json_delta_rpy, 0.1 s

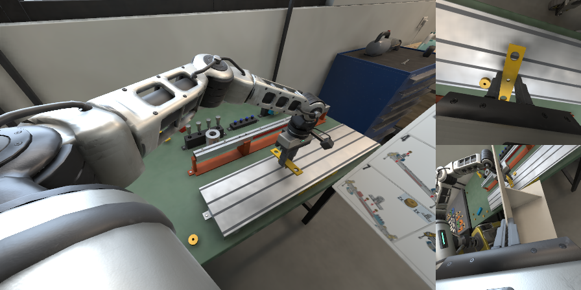R 509 -234 384, -8 70 -71, 77 -42 -49, 3. L 554 151 64, -5 0 -100, -95 32 4, 27. Base. Head 43 43. Camera 101 56 507, 54 50 -68, 68 -73 0

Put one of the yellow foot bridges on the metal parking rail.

{"right": {"grip": 0.00}, "left": {"position": {"x": 0.5, "y": -0.5, "z": -5.6}, "grip": 0.16}}
